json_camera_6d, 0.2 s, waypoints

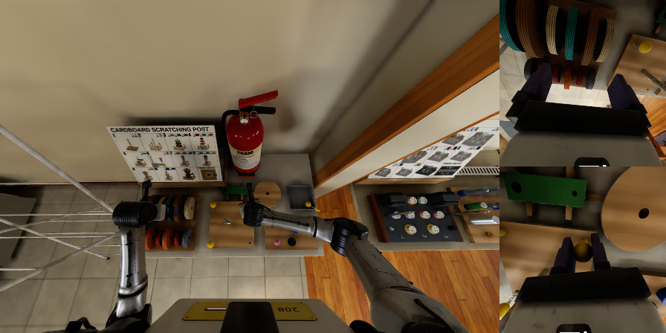R -3 182 812, -10 -2 99, 96 -26 9, 28. L -347 179 663, -1 23 97, 100 -1 1, 94. Base. Head 0 69. Camera 872, 0 -36 -93
{"right": {"position": [-0.003, 0.182, 0.812], "rotation": [-0.259, -0.965, -0.047, 0.961, -0.262, 0.090], "gripper": 0.028}, "left": {"position": [-0.347, 0.179, 0.663], "rotation": [-0.012, -0.974, 0.228, 1.000, -0.010, 0.009], "gripper": 0.094}, "base": [0.000, 0.000, 0.000], "head": [0.001, 1.201]}

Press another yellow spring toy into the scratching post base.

{"right": {"position": [-0.003, 0.180, 0.808], "rotation": [-0.258, -0.965, -0.047, 0.961, -0.262, 0.091], "gripper": 0.000}, "left": {"position": [-0.347, 0.180, 0.663], "rotation": [-0.012, -0.974, 0.228, 1.000, -0.010, 0.009], "gripper": 0.094}, "base": [0.000, 0.000, 0.000], "head": [0.002, 1.201]}
